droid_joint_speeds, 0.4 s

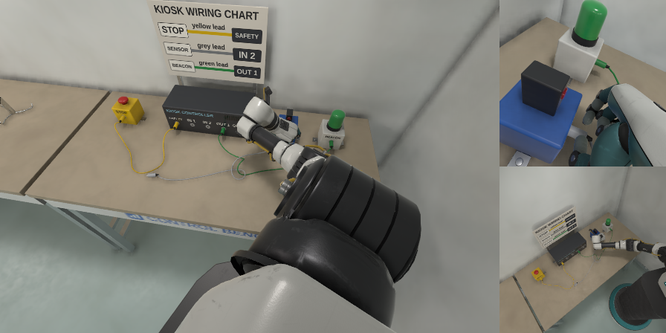R joints 10 43 60 7 -96 145, 268 -686 54, 11 -27 -96, -92 -39 1, 7, tips 18 33 105, 18 64 106, 6 45 63, -10 43 57, -22 42 51. Torso joints 433. Base. Head -57 53. Camera 33 -69 727, 33 -50 -80, -84 -55 0

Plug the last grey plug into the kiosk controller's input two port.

[-0.55, 0.21, 0.88, 0.41, -0.42, 0.41, 0.84, -0.002, -0.007, 0.004, 0.000, 0.000, 0.000, 0.000, -0.003, 0.020, 0.000, -0.004, 0.016, 0.002, -0.004, 0.015, 0.000, 0.000, 0.000, 0.000, 0.00, 0.00]
